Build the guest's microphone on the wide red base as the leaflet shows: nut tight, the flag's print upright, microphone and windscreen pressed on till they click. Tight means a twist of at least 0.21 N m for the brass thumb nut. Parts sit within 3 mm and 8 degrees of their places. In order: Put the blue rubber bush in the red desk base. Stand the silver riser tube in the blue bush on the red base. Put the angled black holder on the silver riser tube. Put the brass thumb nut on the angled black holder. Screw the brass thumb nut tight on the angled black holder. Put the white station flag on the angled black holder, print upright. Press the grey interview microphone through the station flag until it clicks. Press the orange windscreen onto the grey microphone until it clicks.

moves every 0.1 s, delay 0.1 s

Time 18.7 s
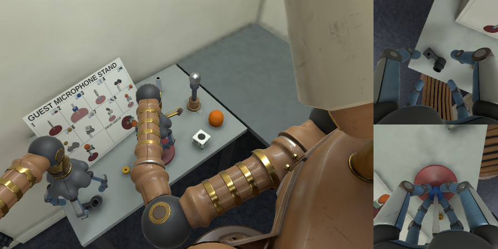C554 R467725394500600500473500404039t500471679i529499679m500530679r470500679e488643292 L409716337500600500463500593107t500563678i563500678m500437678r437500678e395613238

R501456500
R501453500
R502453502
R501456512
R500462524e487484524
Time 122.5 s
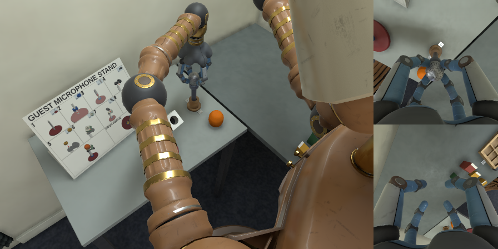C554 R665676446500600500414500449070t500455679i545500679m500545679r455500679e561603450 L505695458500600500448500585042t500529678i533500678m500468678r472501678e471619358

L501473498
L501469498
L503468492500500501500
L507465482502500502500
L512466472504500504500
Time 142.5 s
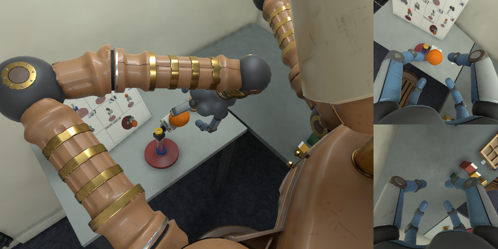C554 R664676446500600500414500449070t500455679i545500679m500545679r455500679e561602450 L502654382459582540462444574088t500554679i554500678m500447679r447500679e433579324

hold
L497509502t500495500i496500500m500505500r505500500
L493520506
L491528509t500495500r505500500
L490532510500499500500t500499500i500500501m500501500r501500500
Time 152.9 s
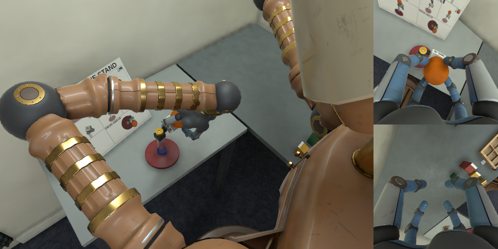C554 R664676446500600500414500449070t500455679i545500679m500545679r455500679e561602450 L492680391460582541465445576059t500539679i538501678m498461678r460501678e427594326

hold
hold
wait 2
L501499498
L501498498
hold
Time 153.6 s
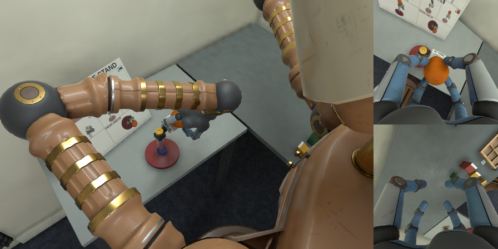C554 R665676446500600500414500449070t500455679i545500679m500545679r455500679e561602450 L492680391460582541465445575059t500539679i537501678m497461678r460501679e427594326

hold
hold
L502495497
L503492495
L502496497
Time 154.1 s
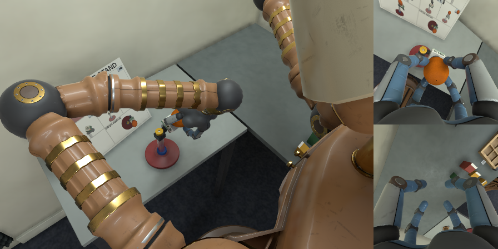C554 R664676446500600500414500449070t500455679i545500679m500545679r455500679e561602450 L493678390460582541465445576059t500539679i537501678m497461678r460501679e428593326

L499503500t500485494i478499489m500523490
L497506501
L497505502
L497505501
L498504501
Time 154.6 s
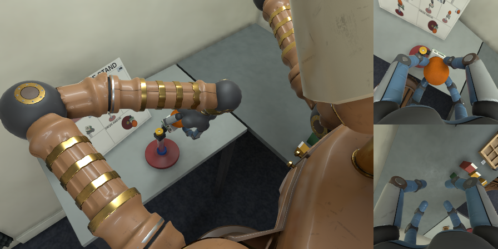C554 R664676446500600500414500449070t500455679i545500679m500545679r455500679e561602450 L492680391460582541465445575059t500539679i537501677m497461678r459502679e427594326

Li479499491m501523490r522501491
L499503501
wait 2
L499501500
L500500500
L501499499i478499490r522501492
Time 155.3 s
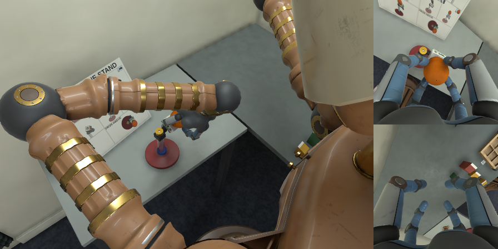C554 R665676446500600500414500449070t500455679i545500679m500545679r455500679e561603450 L492680391460582541465445575059t500539679i537501678m497461678r460502679e427595326

L501498499
L501498499
hold
L501498499500500500500
hold
Lt501489496i483499493m501518493r517501494
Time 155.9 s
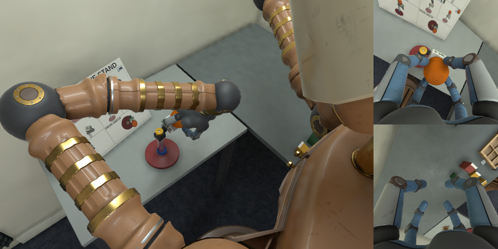C554 R664676446500600500414500449070t500455679i545500679m500545679r455500679e561602450 L492680391460582541465445576059t500539679i537501678m497461678r459501679e427595326

Lt500496499i494500498m500506498r506500498
L500499499t500501500i501500500m500499500r499500500
Lt500501500i501500500m500499500r499500500
Lt500502500i501500500m500499500r498500500
Lt500502500i502500500m500499500r498500500
Lt500506500i506500500m501495500r495500500
Lt500511500i513500500m502488500r490500500
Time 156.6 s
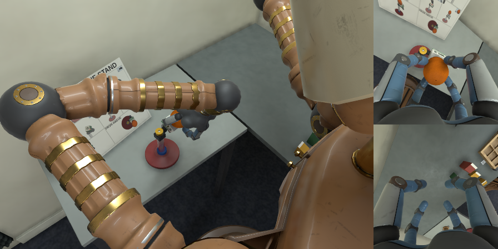C554 R665676446500600500414500449070t500455679i545500679m500545679r455500679e561602450 L492680391460582541465445576066t500542679i540500678m497458679r456501679e427594326

L501498497t500511500i513500501m502487500r490499500
L506489493m502492500
L510479489i505500500
L513471485
L515466484
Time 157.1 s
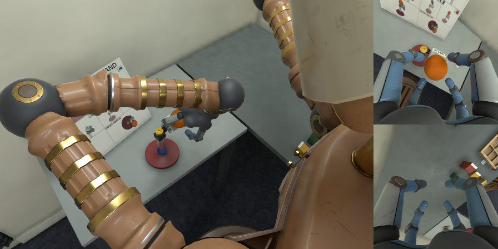C554 R665676446500600500414500449070t500455679i545500679m500545679r455500679e561602450 L495674388460582541465445575089t500554679i554500679m500446679r446500679e428590325

L515462484
L514462486
L510469489
L507478491
L503488494
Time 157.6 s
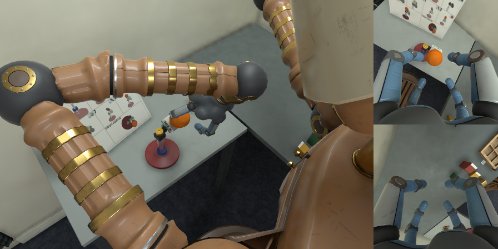C554 R665676446500600500414500449070t500455679i545500679m500545679r455500679e561602450 L502655381460582541465445575090t500554679i555500679m500446679r446500679e432579324

hold
L500500499
hold
hold
hold
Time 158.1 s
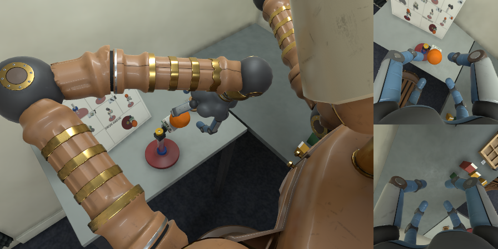C554 R664676446500600500414500449070t500455679i545500679m500545679r455500679e561602450 L502654380460582541465445576090t500554679i555500679m500446679r446500679e432579324

hold
hold
hold
hold
hold
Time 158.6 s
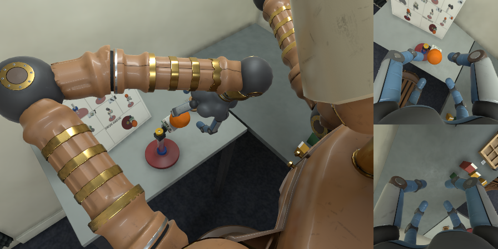C554 R665676446500600500414500449070t500455679i545500679m500545679r455500679e561602450 L502654380460582541465445576090t500554679i555500679m500446679r446500679e432579324

hold
hold
hold
hold
hold
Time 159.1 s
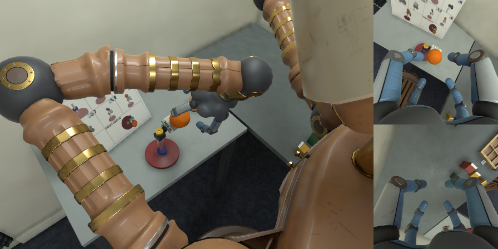C554 R665676446500600500414500449070t500455679i545500679m500545679r455500679e561602450 L502654380460582541465445576090t500554679i555500679m500446679r446500679e432579324

done
